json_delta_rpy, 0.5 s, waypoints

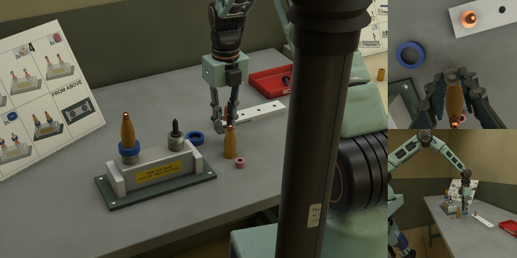R 579 43 63, -1 0 -100, 22 -98 -1, 23. Base. Camera -476 335 775, 82 -17 -55, -21 -98 -2

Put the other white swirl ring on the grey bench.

{"arm": {"position": {"x": 0.6, "y": -2.1, "z": -23.1}, "rotation": {"roll": -0.1, "pitch": -0.5, "yaw": 0.0}, "grip": 0.10}}
